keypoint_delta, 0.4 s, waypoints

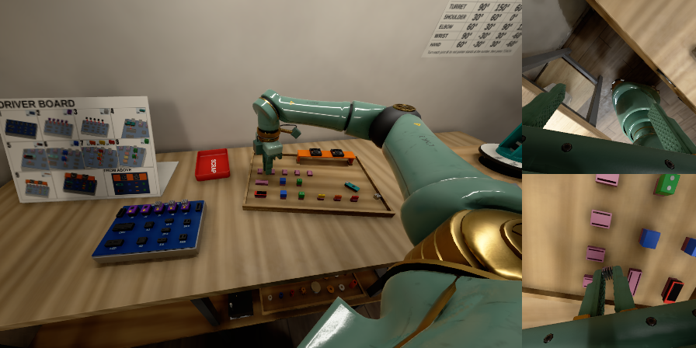R 22 373 471, -1 100 0, 35 0 -94, 12. L -491 179 -37, 0 100 0, 79 0 61, 110. Base. Head -38 40. Camera 415, 0 64 77, 100 0 0

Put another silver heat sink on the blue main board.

R489461495506500488499500511 L500500500 B500500500
